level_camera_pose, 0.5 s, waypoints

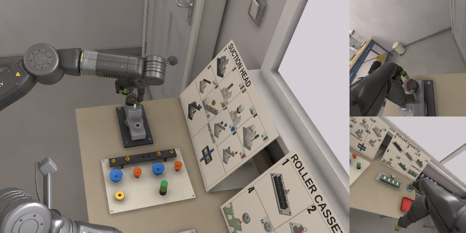R -58 661 238, 0 100 0, 100 0 7, 96, tips 15 -12 123, 21 106 124, 4 106 125, -13 107 122, -28 104 102. L -48 861 858, 0 100 0, 72 0 -70, 29, tips 15 -17 124, 15 -77 125, 6 -43 74, -10 -41 66, -21 -39 60. Base. Camera 954, 8 74 67, 99 -11 0
R486665309500600500600500507096t500500500i500500500m500500500r500500500l500500500 L488715464500600500572500430029t500500500i500500500m500500500r500500500l500500500 B500500500

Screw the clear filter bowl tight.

R485665310500600500600500507096 L488716465500600500572500430022t500495500i500505500l500500499
